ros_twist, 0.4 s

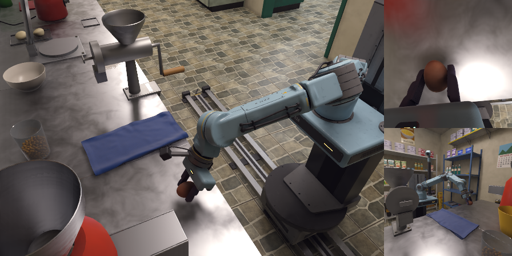R 787 166 52, 50 1 -87, 1 -100 0, 42. Base. Camera 972 630 711, -31 -67 -67, -91 41 0

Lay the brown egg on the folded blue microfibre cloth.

twist: {linear: {x: 0.041, y: -0.211, z: 0.002}, angular: {x: 0.00, y: 0.00, z: 0.00}}
gripper: {position: 0.038}
cmd_vel: {linear: {x: 0.000, y: 0.000}, angular: {z: 0.000}}
